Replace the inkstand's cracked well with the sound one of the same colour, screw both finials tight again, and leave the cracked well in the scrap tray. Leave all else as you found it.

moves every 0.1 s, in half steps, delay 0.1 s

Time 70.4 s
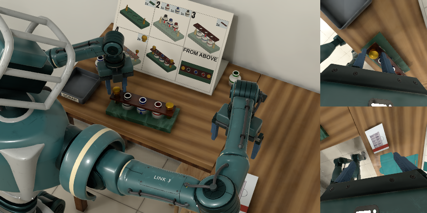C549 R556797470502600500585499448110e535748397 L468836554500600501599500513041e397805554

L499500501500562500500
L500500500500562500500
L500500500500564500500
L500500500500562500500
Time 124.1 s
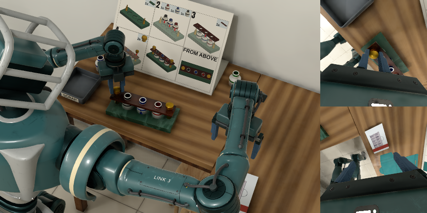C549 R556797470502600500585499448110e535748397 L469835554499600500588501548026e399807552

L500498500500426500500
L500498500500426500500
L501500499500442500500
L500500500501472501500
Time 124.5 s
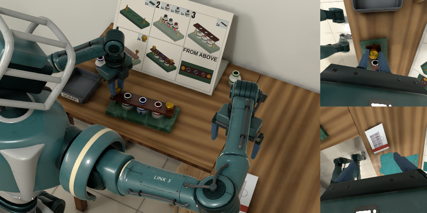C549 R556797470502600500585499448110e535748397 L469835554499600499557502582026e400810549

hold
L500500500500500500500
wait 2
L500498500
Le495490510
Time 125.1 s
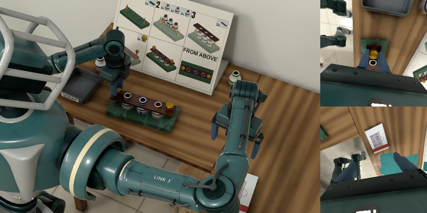C549 R556797470502600500585499448110e535748397 L469835554498600499550502586026e400810549

hold
L500498500e497488508
L500496500
Le498490507
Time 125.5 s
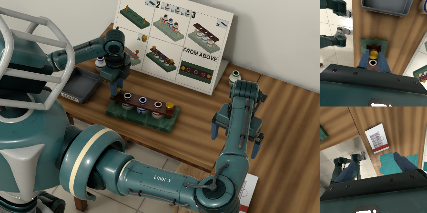C549 R556797470502600500585499448110e535748397 L469835554498600499551502586026e399808551

L500498500
Le498492507
L500498500
L500496500e497490508
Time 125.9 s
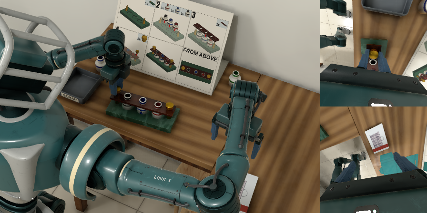C549 R556798470502600500585499448110e535748397 L469834554498600499551502586026e399806552

hold
hold
hold
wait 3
L500494500500500500497e499488508
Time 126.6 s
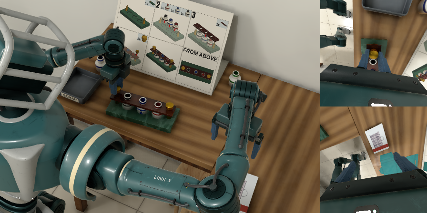C549 R556797470502600500585499448110e535748397 L469834554498600499551502586026e398805553

L500490500500500500497
L500486500500500500497e499480511
L500484500500502500497
L497482503500510500497e493472517
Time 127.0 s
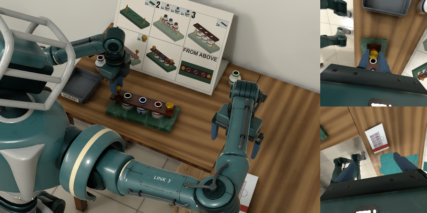C549 R556797470502600500585499448110e535748397 L469832554498600499551502586026e398802555

L494482502500518500497e487464522
L488484505500528500497e480458526
L483490507500536500497e474456528
L477494510500538500497e469454528
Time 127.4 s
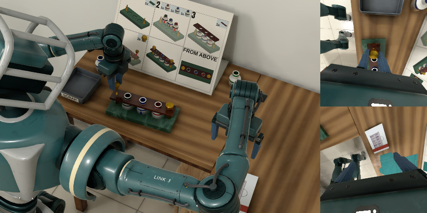C549 R556797470502600500585499448110e535748397 L467829555498600500564501577026e394793561

L475498511499538499500e466458525
L472498511497536500497
L472500511499536501500
L471498512500538500497
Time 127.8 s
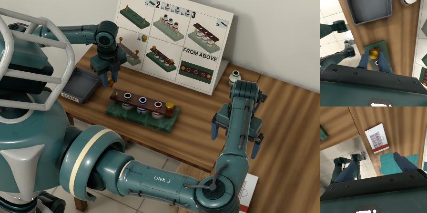C549 R556797470502600500585499448110e535748397 L461828557498600499583502556026e388788564

L471500512500538500497
L472506511500538500497e471494507
L477512510499538501497
L485518508499538501497
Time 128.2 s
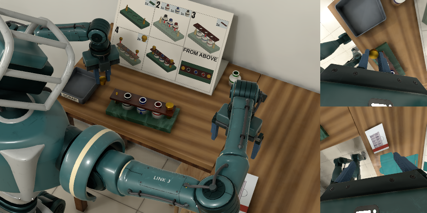C549 R556797470502600500585499448110e535748397 L455829560498600500595502530026e381787566

L493526504499538499500
L497528503499536499500
L499528501500536500500
L501528499500538500500
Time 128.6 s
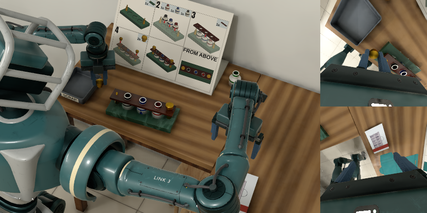C549 R556797470502600500585499448110e535748397 L453834561499600499600501503026e380789565

L501528499500538500497
L500528500500538500497
L500528500499538499497
L499526499499538499497
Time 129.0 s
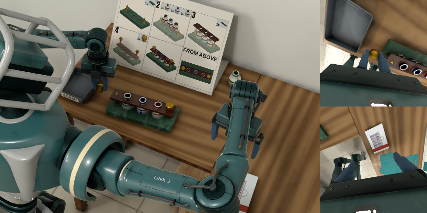C549 R556797470502600500585499448110e535748397 L453841561498600500597501474026e380791565

L499524499500536500500e497498500
L500520500500532500497
L500518500500524500497
L501518499500512500497
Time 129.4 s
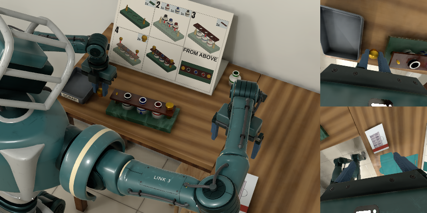C549 R556797470502600500585499448110e535748397 L453846561499600499587501451026e379791565

L501516499501504499497
L500514500500500500497
L499512501500500500497
L500506500500500500497
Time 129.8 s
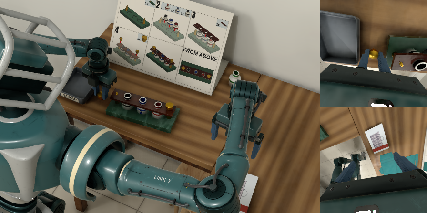C549 R556797470502600500585499448110e535748397 L453849561499600500585501448026e379793564

L500502500500500500497
hold
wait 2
L500500500500500497497
L500502500500500497497
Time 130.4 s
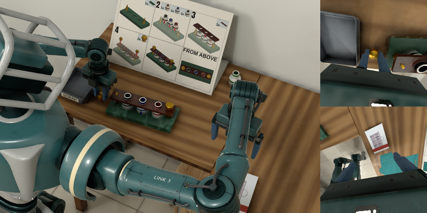C549 R556797470502600500585499448110e535748397 L453850561499600500585501448026e379793564

L500504500
L500504500501500499497
L500506500
L499506499500500500497
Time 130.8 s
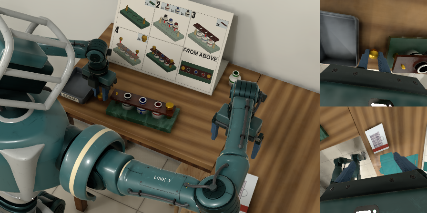C549 R556797470502600500585499448110e535748397 L453851561501600500585500448026e378794564

L500506500500500500497
L500504500
L499504501
hold
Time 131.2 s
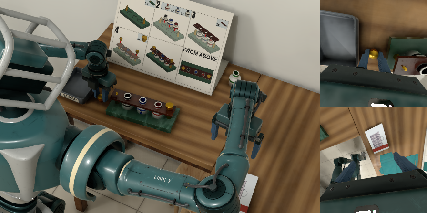C549 R556797470502600500585499448110e535748397 L453852561501600500585499448026e378794564

L500500500
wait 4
L500500500500500500497
L499500501500500500511
hold
L500500500
